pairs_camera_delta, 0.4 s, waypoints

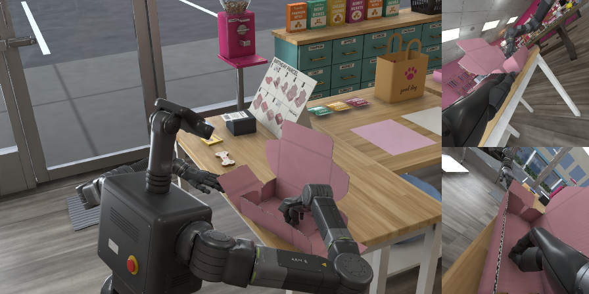R 227 254 1615, 1 84 55, -38 -50 78, 0, tips 12 49 121, 21 47 124, 4 51 124, -12 51 121, -28 53 109. L -46 196 1840, 44 88 19, -74 24 62, 29, tips 55 -104 74, 27 -143 97, 4 -152 103, -18 -145 98, -40 -123 85. Base. Camera 1738, -5 -89 -45

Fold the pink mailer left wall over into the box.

R: position x=+1 y=+14 z=+5 rotation rx=-0.9 ry=+0.0 rz=+0.0 thumb thumb_x=+7 thumb_y=+25 thumb_z=-14 index index_x=-2 index_y=-15 index_z=-7 middle middle_x=+1 middle_y=-8 middle_z=-3 ring ring_x=+0 ring_y=+1 ring_z=+0 little little_x=+0 little_y=+0 little_z=+0 | L: position x=+30 y=-52 z=+1 rotation rx=+1.0 ry=+10.6 rz=+5.7 grip=+2 thumb thumb_x=+0 thumb_y=+0 thumb_z=+0 index index_x=-1 index_y=-1 index_z=+0 middle middle_x=+0 middle_y=-1 middle_z=-1 ring ring_x=+0 ring_y=+0 ring_z=+0 | base forward=+0 left=+0 turn_left=+0.0
